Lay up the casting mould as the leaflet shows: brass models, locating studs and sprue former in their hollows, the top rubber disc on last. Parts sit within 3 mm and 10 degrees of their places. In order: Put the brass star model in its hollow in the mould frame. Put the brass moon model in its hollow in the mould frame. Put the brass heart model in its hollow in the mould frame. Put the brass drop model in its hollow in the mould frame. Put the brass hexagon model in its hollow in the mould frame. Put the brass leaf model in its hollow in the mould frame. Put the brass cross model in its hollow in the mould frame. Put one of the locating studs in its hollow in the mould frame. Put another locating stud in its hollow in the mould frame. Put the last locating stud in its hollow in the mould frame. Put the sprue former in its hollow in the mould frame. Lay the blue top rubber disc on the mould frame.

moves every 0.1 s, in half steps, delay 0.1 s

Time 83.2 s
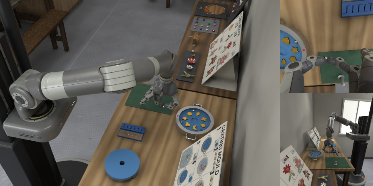C543 R529766503500600500406499535004t500484658i530610668m500512660r470609669e481655428

R588496432499454499500e508548473
R588498432499452499500e507550479
R588500432501452499500
R589504434501452499500
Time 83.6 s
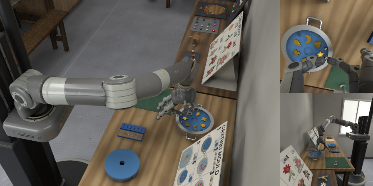C543 R549765488499600500400499499004t500484658i530610669m500512660r470608669e482666422

R580508439499456499500
R563512453499466496500
R543518470499476496500
R521522485e506532503
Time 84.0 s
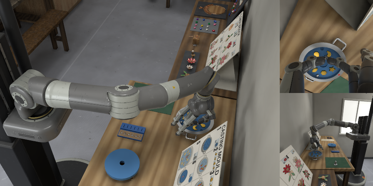C543 R566766475499600500405499467004t500484658i530610669m500512660r470608669e485677422

R507520499e503520500
R501510501499500499500
hold
hold
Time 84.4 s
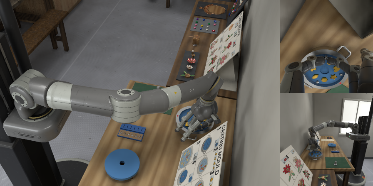C543 R568770473499600500407499462004t500484658i530610669m500512660r470608669e486681423

hold
R501506501501500499500
R501512501
R501512501
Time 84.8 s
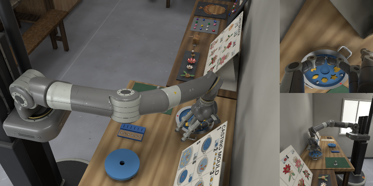C543 R569771473500600500407500462004t500484658i530610669m500512660r470608669e486681423

R501510501
R500508500
R500508500
hold
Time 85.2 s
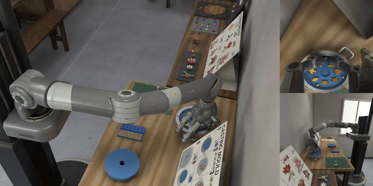C543 R569773473500600500407500462004t500484658i530610669m500512660r470608669e486683424

R499502501
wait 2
Ri500499500
Rt500501500m500499500
Rt500499500i500501500m500501500
Rt500497500m500503500
hold
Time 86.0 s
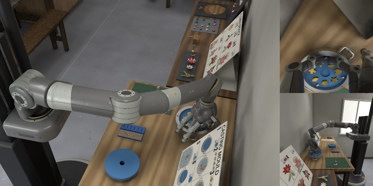C543 R569773473500600500407500462004t500484658i530611668m500512660r470608669e486683424

Rt500497500m500503500
Ri500501499
Rt500498500i500502498
Ri500503498m500502500
Ri500504497m500502501
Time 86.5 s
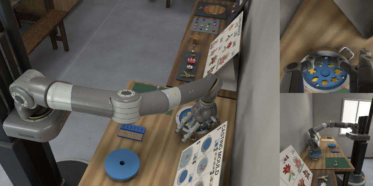C543 R569773473500600500407500462009t500481658i530609669m500514660r470608669e486683424

Ri500504497
Rt500499501
Ri500498501
R500500500
